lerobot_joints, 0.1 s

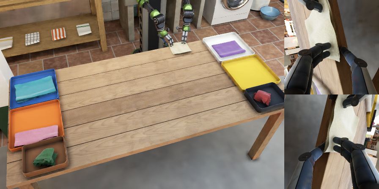R joints -18 -8 84 3 -65 -14, 484 -56 7, 67 41 -62, 54 32 78, 7, tips 0 -13 148, 12 11 147, -12 11 147. L joints -17 -8 84 3 -65 -16, 488 65 8, 67 -41 -62, -53 32 -79, 24, tips 0 32 153, 12 -10 147, -12 -10 147. Torso joints 756. Base. Camera 2135 -850 1393, -64 21 -74, 31 95 0
{"right_j1.pos": -18.3, "right_j2.pos": -8.0, "right_j3.pos": 83.9, "right_j4.pos": 3.1, "right_j5.pos": -64.8, "right_j6.pos": -13.7, "right_grip.pos": 5, "right_thumb_x.pos": 0.0, "right_thumb_y.pos": -12.7, "right_thumb_z.pos": 147.7, "right_index_x.pos": 11.5, "right_index_y.pos": 11.4, "right_index_z.pos": 147.2, "right_middle_x.pos": -11.5, "right_middle_y.pos": 10.5, "right_middle_z.pos": 147.1, "left_j1.pos": -16.7, "left_j2.pos": -8.1, "left_j3.pos": 84.1, "left_j4.pos": 3.2, "left_j5.pos": -64.6, "left_j6.pos": -15.5, "left_grip.pos": 19, "left_thumb_x.pos": 0.0, "left_thumb_y.pos": 31.5, "left_thumb_z.pos": 153.2, "left_index_x.pos": 11.5, "left_index_y.pos": -9.7, "left_index_z.pos": 146.6, "left_middle_x.pos": -11.5, "left_middle_y.pos": -10.1, "left_middle_z.pos": 146.8, "t1.pos": 756.1, "forward.pos": 0.0, "left.pos": 0.0, "turn_left.pos": 0.0}

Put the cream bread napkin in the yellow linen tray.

{"right_j1.pos": -18.3, "right_j2.pos": -7.7, "right_j3.pos": 83.7, "right_j4.pos": 3.0, "right_j5.pos": -64.3, "right_j6.pos": -13.6, "right_grip.pos": 0, "right_thumb_x.pos": 0.0, "right_thumb_y.pos": -8.7, "right_thumb_z.pos": 145.2, "right_index_x.pos": 11.5, "right_index_y.pos": 10.1, "right_index_z.pos": 146.6, "right_middle_x.pos": -11.5, "right_middle_y.pos": 9.7, "right_middle_z.pos": 146.9, "left_j1.pos": -16.6, "left_j2.pos": -8.0, "left_j3.pos": 84.0, "left_j4.pos": 3.2, "left_j5.pos": -64.6, "left_j6.pos": -15.6, "left_grip.pos": 13, "left_thumb_x.pos": 0.0, "left_thumb_y.pos": 23.2, "left_thumb_z.pos": 152.2, "left_index_x.pos": 11.5, "left_index_y.pos": -10.1, "left_index_z.pos": 146.6, "left_middle_x.pos": -11.5, "left_middle_y.pos": -9.2, "left_middle_z.pos": 146.7, "t1.pos": 756.1, "forward.pos": 0.1, "left.pos": 0.0, "turn_left.pos": 0.0}
